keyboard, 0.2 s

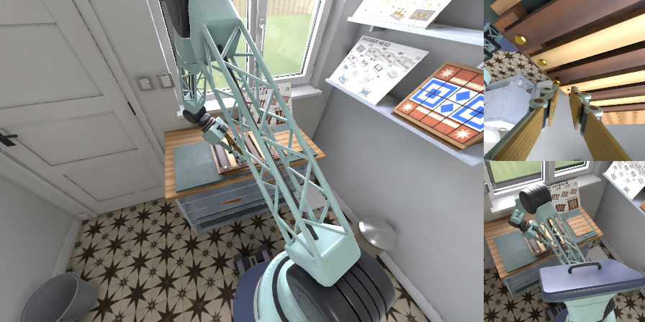R 1 656 645, 68 71 -19, 27 0 96, 24. Camera 749, 0 74 68, 100 0 0

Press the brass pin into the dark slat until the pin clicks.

> d1 f7
